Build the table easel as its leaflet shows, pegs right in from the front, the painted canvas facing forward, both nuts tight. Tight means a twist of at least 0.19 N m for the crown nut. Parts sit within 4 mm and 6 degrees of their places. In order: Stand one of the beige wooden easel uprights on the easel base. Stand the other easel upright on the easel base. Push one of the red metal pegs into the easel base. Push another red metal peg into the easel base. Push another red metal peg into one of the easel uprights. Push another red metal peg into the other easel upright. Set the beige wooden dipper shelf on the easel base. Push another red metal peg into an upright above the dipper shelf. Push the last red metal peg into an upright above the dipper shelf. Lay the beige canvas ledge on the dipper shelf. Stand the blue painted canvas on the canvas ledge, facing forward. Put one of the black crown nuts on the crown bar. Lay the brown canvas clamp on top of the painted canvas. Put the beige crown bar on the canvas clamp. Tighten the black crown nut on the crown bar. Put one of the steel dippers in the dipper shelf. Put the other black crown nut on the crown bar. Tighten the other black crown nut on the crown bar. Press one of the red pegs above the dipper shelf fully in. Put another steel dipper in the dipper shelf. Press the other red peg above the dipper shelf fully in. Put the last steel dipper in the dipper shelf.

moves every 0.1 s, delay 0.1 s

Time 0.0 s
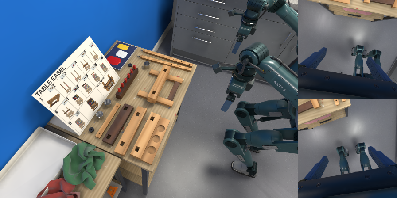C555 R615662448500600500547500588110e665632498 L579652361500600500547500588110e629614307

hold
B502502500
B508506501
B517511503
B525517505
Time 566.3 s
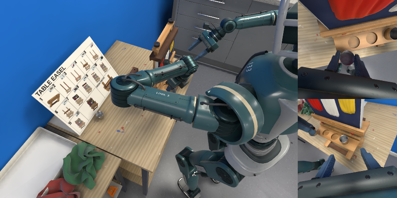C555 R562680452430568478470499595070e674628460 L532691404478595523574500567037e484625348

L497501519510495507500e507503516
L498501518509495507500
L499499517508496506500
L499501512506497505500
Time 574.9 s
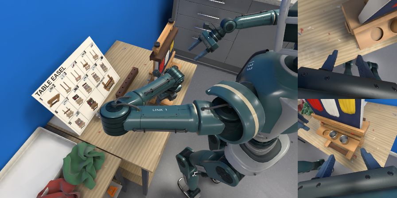C555 R562680452430568478470499595070e674627460 L518696386489597520585500552052e480625315

L455514491505499504500
L456513492506499504500
L456512493506499504505
L456512493506499504500
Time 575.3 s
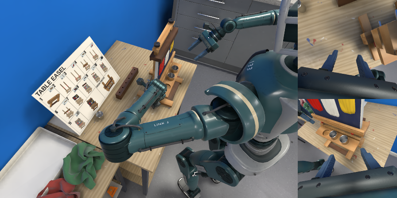C555 R562680452430568478470499595070e674627460 L498702382483595528585499553052e483625300

L456512494506497504500
L455511495505494505497
L453509496505491505500
L453508498506488505500
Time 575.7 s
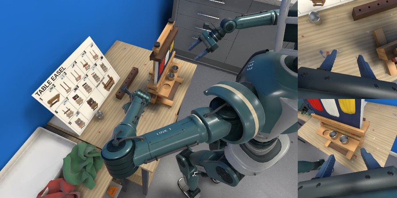C555 R562680452430568478470499595070e674627460 L481706380477591533582500557055e485625294

L453508499506486505500
L453508500505486505500
L454507500505487505500
L458508501505488505500
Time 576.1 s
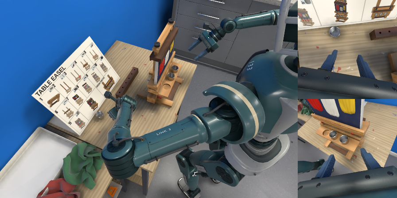C555 R562680452430568478470499595070e674627460 L461710379464586535570501572054e485626295

L466510502504490504500e495503514
L476514503502494502500
L484515504501497501500
L491517504
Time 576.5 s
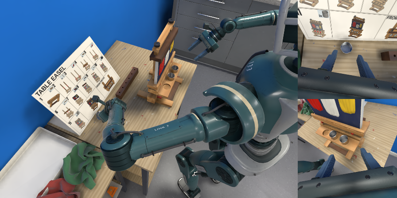C555 R562681452430568478470499595070e674628460 L446715380454582534559500581054e483628301

L493515505
L494513504
L495510504
L495509503
